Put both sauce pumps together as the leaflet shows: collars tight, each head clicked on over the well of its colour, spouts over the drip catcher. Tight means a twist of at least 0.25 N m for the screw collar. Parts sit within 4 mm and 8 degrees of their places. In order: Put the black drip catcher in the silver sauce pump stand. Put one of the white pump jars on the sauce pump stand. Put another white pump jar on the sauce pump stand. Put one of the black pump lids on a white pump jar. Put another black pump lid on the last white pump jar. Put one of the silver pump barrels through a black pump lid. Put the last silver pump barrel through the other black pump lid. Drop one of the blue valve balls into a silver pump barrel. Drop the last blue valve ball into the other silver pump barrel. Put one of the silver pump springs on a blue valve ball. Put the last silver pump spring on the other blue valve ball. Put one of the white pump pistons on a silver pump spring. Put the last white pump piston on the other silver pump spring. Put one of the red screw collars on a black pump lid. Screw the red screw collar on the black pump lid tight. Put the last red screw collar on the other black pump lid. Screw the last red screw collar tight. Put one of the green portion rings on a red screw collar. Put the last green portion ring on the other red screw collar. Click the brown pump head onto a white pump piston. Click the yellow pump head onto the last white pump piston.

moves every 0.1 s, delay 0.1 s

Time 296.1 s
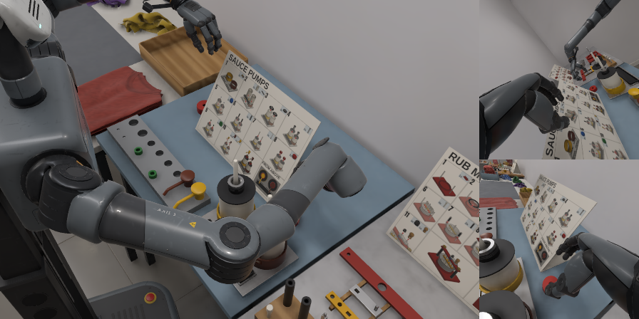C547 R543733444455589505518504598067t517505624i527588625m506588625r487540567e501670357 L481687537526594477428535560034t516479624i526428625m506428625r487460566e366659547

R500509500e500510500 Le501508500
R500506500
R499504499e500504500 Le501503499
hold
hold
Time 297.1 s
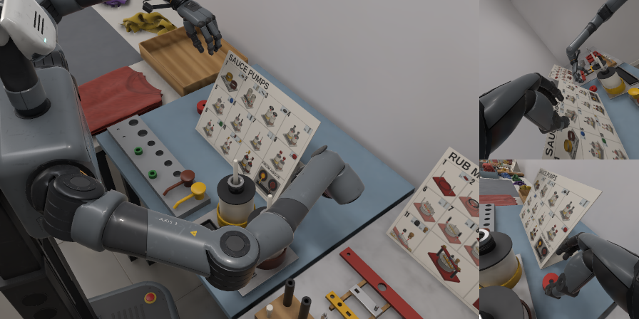C547 R543739444455589505518504598067t517505624i527588625m506588625r487540567e501675358 L481687537526594477428535560034t516479624i526428625m506428625r487460566e367662547

R499521503
R499521502
R499520502
R499518502
R499515501
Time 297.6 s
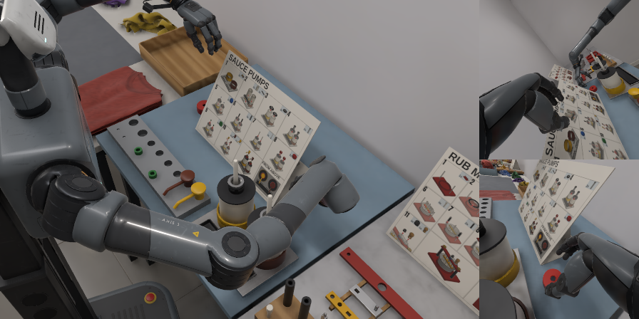C547 R542750445455589505518504598067t517505624i527588625m506588625r487540567e500681362 L481687537526594477428535560034t516479624i526428625m506428625r487460566e367662547

R499513500
R500511500
R500510500
R499509501
R500507500
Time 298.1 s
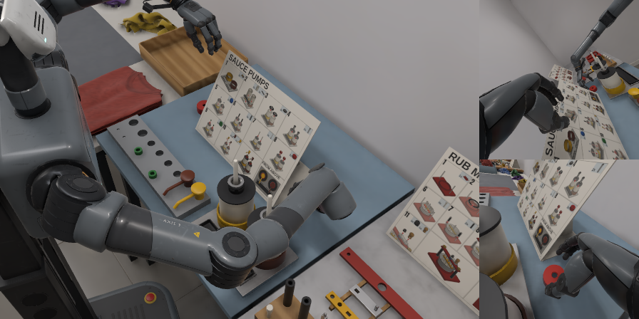C547 R542756445455589505518504598067t517505624i527588625m506588625r487540567e500684363 L481687537526594477428535560034t516479624i526428625m506428625r487460566e367662547

hold
hold
R499500500
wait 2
R500502500
R500504500
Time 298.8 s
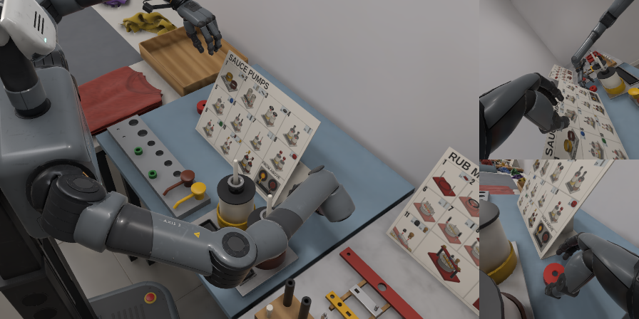C547 R542758445455589505518504598067t517505624i527588625m506588625r487540567e500685364 L481687537526594477428535560034t516479624i526428625m506428625r487460566e367662547

R499506500e501499503
R499507500
R500508500
R500508501
R500508501
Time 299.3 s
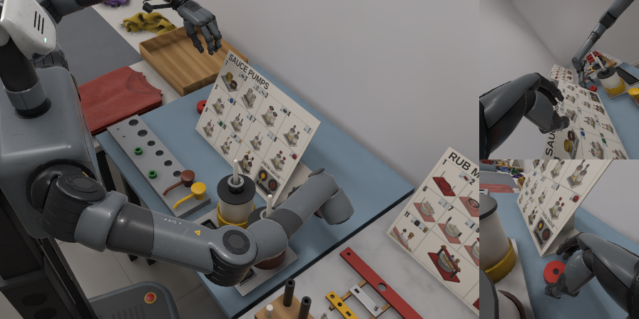C547 R542761446455589505518504598067t517505624i527588625m506588625r487540567e500685366 L481687537526594477428535560034t516479624i526428625m506428625r487460566e367662547

R500508500
R500508500
R500507500
R500506500
R500505500
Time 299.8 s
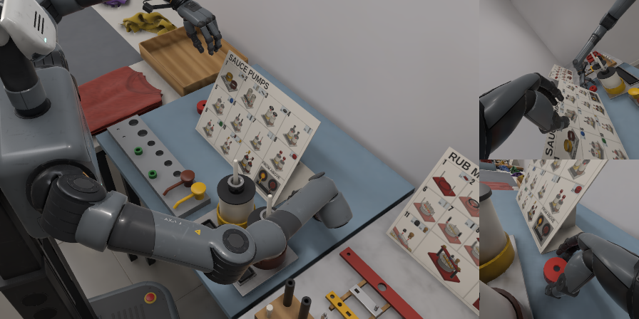C547 R542766446455589505518504598067t517505624i527588625m506588625r487540567e499688368 L481687537526594477428535560034t516479624i526428625m506428625r487460566e367662547

hold
hold
Rm500501500
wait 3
Rt500505500i500495500m500495500
hold
Rt500505500i500495500m500495500
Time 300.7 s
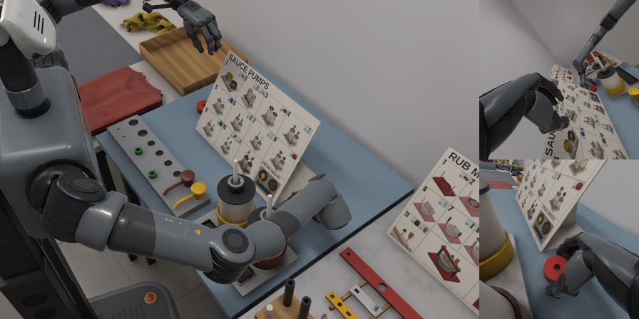C547 R542767446455589505518504598063t517507624i527586625m506586625r487540567e499688368 L481687537526594477428535560034t516479624i526428625m506428625r487460566e367662547

Rt500505500i500495500m500495500
Rt500504500i500495500m500495500
Rt500504500i500495500m500495500
Rt500499500i500499500m500495500
Rt500501500m500499500
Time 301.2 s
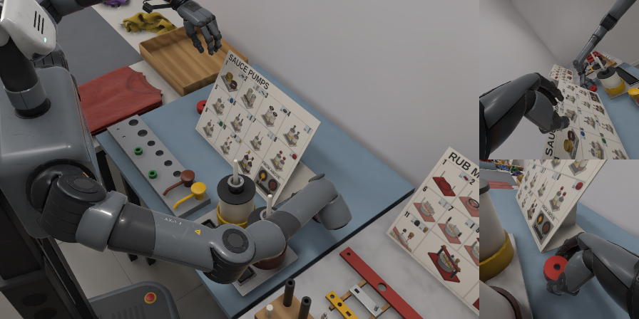C547 R542767446455589505518504598052t517511624i527580625m506579625r487540567e499688368 L481687537526594477428535560034t516479624i526428625m506428625r487460566e367662547

Rt500507500i500497500m500498500r500500499
Rt501514499i500494500m500496499r500500497
Rt501517498i499492499m500494498
Rm500493498r500500497
Rt501517498i499491499m500491499r500500497
Rm500491499r500500497
Rr500500497
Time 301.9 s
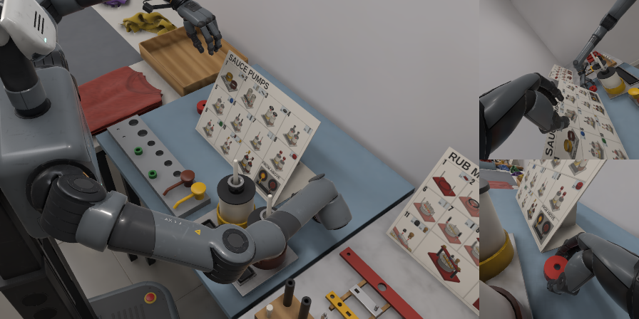C547 R542767446455589505518504598049t517514624i526579625m506579625r487540562e499688368 L481687537526594477428535560034t516479624i526428625m506428625r487460566e367662547

hold
Rm500492498r500501497
R500499499
R500496499
R500492500r500501498
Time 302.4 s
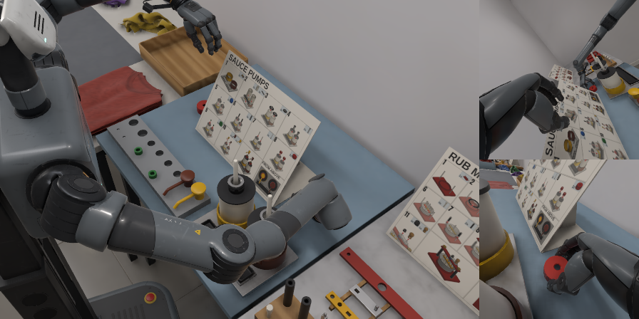C547 R542767446455589505518504598049t516513624i526579625m506579625r487541558e499688368 L481687537526594477428535560034t516479624i526428625m506428625r487460566e367662547

R500488500
R500486500
R500486500
R499485500
R500485499
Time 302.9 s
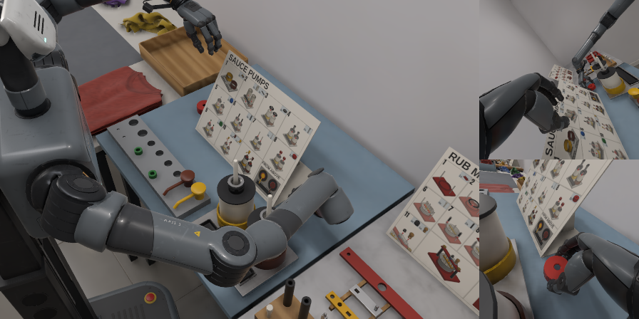C547 R542760446455589505518504598049t516513624i526579625m506579625r487542556e499686365 L481687537526594477428535560034t516479624i526428625m506428625r487460566e367662547

R501481499
R501473498e504484491
R502468497
R503467498
R503466499
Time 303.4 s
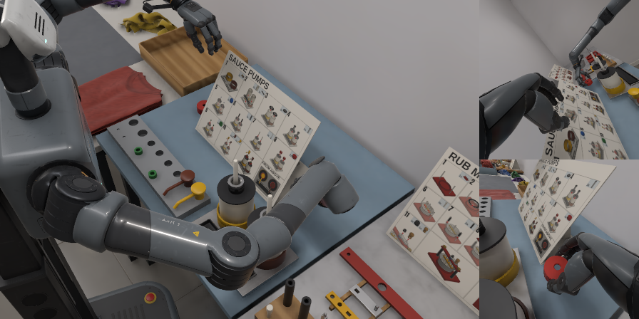C547 R542747445455589505518504598049t516513624i526579625m506579625r487542556e501679360 L481687537526594477428535560034t516479624i526428625m506428625r487460566e367662547

R502466499
R500466499500499501500
R500466499e501483495
R499466497500498500500
R498467496500496500500
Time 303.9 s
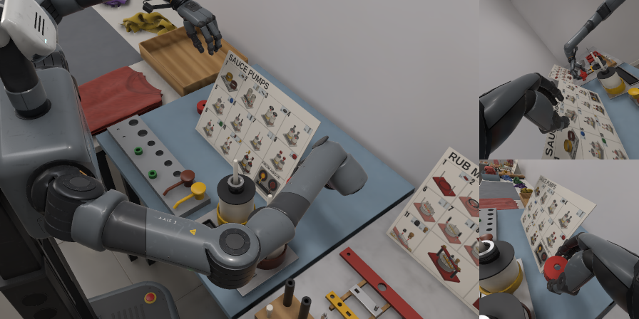C547 R543727444455589504517504599049t516513624i526579625m506579625r486542556e501669356 L481687537526594477428535560034t516479624i526428625m506428625r487460566e367662547

R498467496500494500500
R499466496500494501500
R498466496500495501500
R497466497500495500500e501484500
R496467496500494500500
